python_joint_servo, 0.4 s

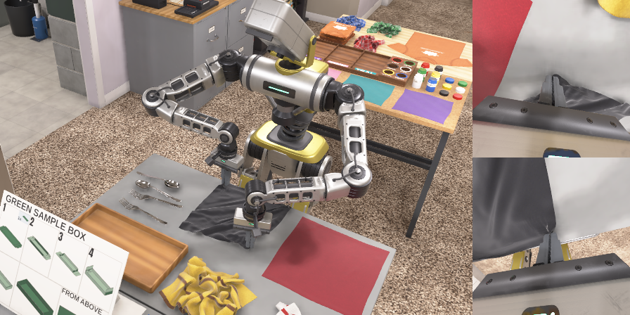R joints 67 39 -101 133 -121 85 -81, 250 -108 838, 0 0 -100, -1 -100 0, 2. L joints 68 29 -84 87 72 -83 79, 470 115 840, 0 -2 -100, 36 -93 1, 2. Torso joints 431. Base. Camera 1433 566 1952, -71 -38 -59, -50 86 5
right.servo_j([1.163, 0.672, -1.769, 2.327, -2.118, 1.480, -1.412])
right.gripper.move(0.002)
left.servo_j([1.184, 0.508, -1.465, 1.510, 1.252, -1.454, 1.371])
left.gripper.move(0.002)
torso.move(0.431)
base.move(0.000, 0.000, 0.000)

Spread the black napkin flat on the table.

right.servo_j([1.162, 0.672, -1.769, 2.327, -2.118, 1.480, -1.413])
right.gripper.move(0.000)
left.servo_j([1.205, 0.506, -1.459, 1.424, 1.276, -1.444, 1.163])
left.gripper.move(0.000)
